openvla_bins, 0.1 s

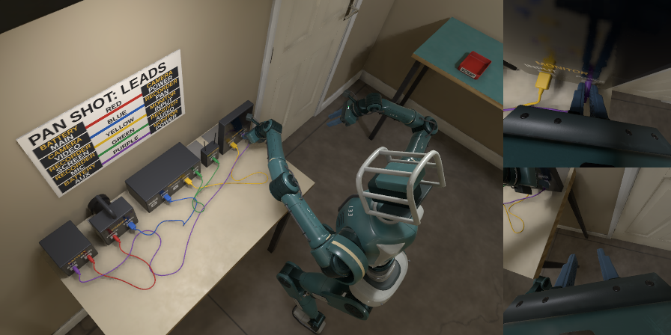R 351 -209 1568, -67 25 70, 27 -79 55, 38. L -24 -145 1610, -53 7 85, 67 -58 47, 11. Base. Camera 1316, 10 -54 -83

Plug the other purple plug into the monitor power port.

128 128 128 128 128 128 88 129 129 128 128 128 128 0 128 128 128
